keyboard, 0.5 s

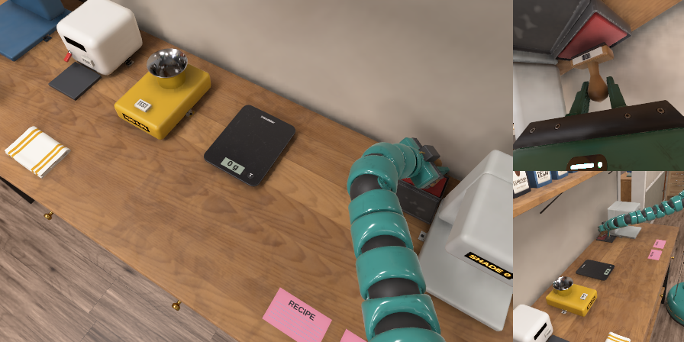R 441 766 463, 80 53 29, -34 1 94, 30. Camera 844, 0 87 50, 100 -1 0

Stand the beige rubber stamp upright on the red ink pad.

> d1 f7 w1 x6
